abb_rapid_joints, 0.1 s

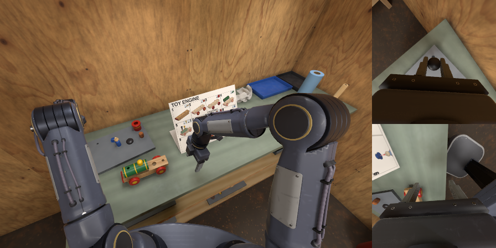R joints -28 43 -2 100 -9 47 94, 417 8 150, -9 15 -99, -87 -50 0, 76. L joints 19 50 -34 58 -4 48 41, 526 627 136, 8 33 -94, 97 -23 0, 30. Torso joints 596. Base. Camera 54 10 770, 69 6 -72, 9 -100 0
T_ROB_R: MoveAbsJ [-28.1,42.5,-2.2,100.3,-8.9,47.0,94.0], vmax, fine, tool0;
T_ROB_R: g_MoveTo 76.0;
T_ROB_L: MoveAbsJ [19.5,49.6,-33.9,58.1,-3.6,48.3,41.4], vmax, fine, tool0;
T_ROB_L: g_MoveTo 30.4;
Set_torso [595.6];
Set_base [0.0,0.0,0.0];

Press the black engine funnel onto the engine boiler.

T_ROB_R: MoveAbsJ [-28.1,42.5,-2.2,100.4,-8.9,47.0,93.9], vmax, fine, tool0;
T_ROB_L: MoveAbsJ [14.1,45.1,-36.0,67.6,-5.4,44.9,43.8], vmax, fine, tool0;
T_ROB_L: g_MoveTo 0.0;
Set_base [0.1,0.0,0.0];
